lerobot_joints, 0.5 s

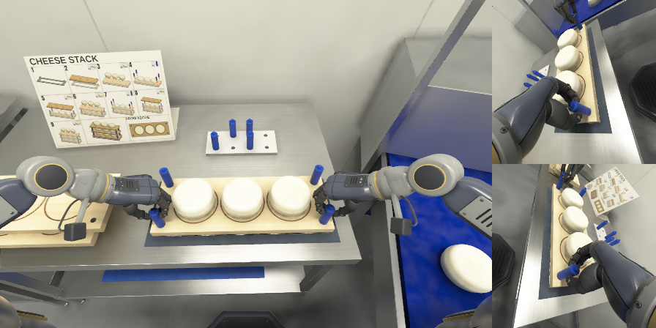R joints 82 72 -100 113 93 -56 -39, 381 -207 107, 1 3 -100, 44 90 3, 17, tips 15 32 124, 24 64 125, 6 63 125, -10 42 56, -22 42 51. L joints 84 78 -103 112 101 -54 -48, 372 224 107, 2 -1 -100, -37 93 -1, 17, tips 14 -31 124, 23 -63 125, 6 -62 125, -10 -43 56, -22 -42 51. Torso joints 582. Base. Head 0 52. Camera 108 0 637, 62 0 -78, 0 -100 0
{"right_j1.pos": 82.5, "right_j2.pos": 72.4, "right_j3.pos": -100.1, "right_j4.pos": 112.7, "right_j5.pos": 93.4, "right_j6.pos": -56.1, "right_j7.pos": -39.3, "right_grip.pos": 17, "right_thumb_x.pos": 14.9, "right_thumb_y.pos": 31.6, "right_thumb_z.pos": 123.7, "right_index_x.pos": 23.8, "right_index_y.pos": 63.6, "right_index_z.pos": 124.7, "right_middle_x.pos": 6.2, "right_middle_y.pos": 62.9, "right_middle_z.pos": 124.6, "right_ring_x.pos": -10.4, "right_ring_y.pos": 42.3, "right_ring_z.pos": 56.0, "right_little_x.pos": -21.9, "right_little_y.pos": 41.7, "right_little_z.pos": 50.9, "left_j1.pos": 83.9, "left_j2.pos": 78.2, "left_j3.pos": -103.1, "left_j4.pos": 112.2, "left_j5.pos": 100.9, "left_j6.pos": -53.8, "left_j7.pos": -48.2, "left_grip.pos": 17, "left_thumb_x.pos": 14.4, "left_thumb_y.pos": -31.0, "left_thumb_z.pos": 123.7, "left_index_x.pos": 23.3, "left_index_y.pos": -62.9, "left_index_z.pos": 124.6, "left_middle_x.pos": 5.9, "left_middle_y.pos": -62.2, "left_middle_z.pos": 125.1, "left_ring_x.pos": -10.1, "left_ring_y.pos": -43.3, "left_ring_z.pos": 55.7, "left_little_x.pos": -21.8, "left_little_y.pos": -42.1, "left_little_z.pos": 51.0, "t1.pos": 582.1, "forward.pos": 0.0, "left.pos": 0.0, "turn_left.pos": 0.0, "pan.pos": -0.1, "tilt.pos": 51.5}

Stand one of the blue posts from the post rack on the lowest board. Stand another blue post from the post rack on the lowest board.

{"right_j1.pos": 82.4, "right_j2.pos": 72.3, "right_j3.pos": -100.2, "right_j4.pos": 112.5, "right_j5.pos": 93.3, "right_j6.pos": -56.1, "right_j7.pos": -39.4, "right_grip.pos": 23, "right_thumb_x.pos": 14.7, "right_thumb_y.pos": 28.0, "right_thumb_z.pos": 124.2, "right_index_x.pos": 23.9, "right_index_y.pos": 66.7, "right_index_z.pos": 125.0, "right_middle_x.pos": 6.2, "right_middle_y.pos": 66.0, "right_middle_z.pos": 124.7, "right_ring_x.pos": -10.6, "right_ring_y.pos": 42.5, "right_ring_z.pos": 56.0, "right_little_x.pos": -21.5, "right_little_y.pos": 41.7, "right_little_z.pos": 50.7, "left_j1.pos": 83.8, "left_j2.pos": 78.2, "left_j3.pos": -103.1, "left_j4.pos": 112.1, "left_j5.pos": 100.8, "left_j6.pos": -53.8, "left_j7.pos": -48.2, "left_grip.pos": 23, "left_thumb_x.pos": 14.4, "left_thumb_y.pos": -27.5, "left_thumb_z.pos": 123.9, "left_index_x.pos": 23.6, "left_index_y.pos": -66.3, "left_index_z.pos": 124.7, "left_middle_x.pos": 6.0, "left_middle_y.pos": -65.5, "left_middle_z.pos": 125.0, "left_ring_x.pos": -10.2, "left_ring_y.pos": -43.6, "left_ring_z.pos": 55.5, "left_little_x.pos": -21.2, "left_little_y.pos": -41.2, "left_little_z.pos": 51.6, "t1.pos": 582.0, "forward.pos": -0.1, "left.pos": 0.0, "turn_left.pos": 0.0, "pan.pos": 0.1, "tilt.pos": 51.6}
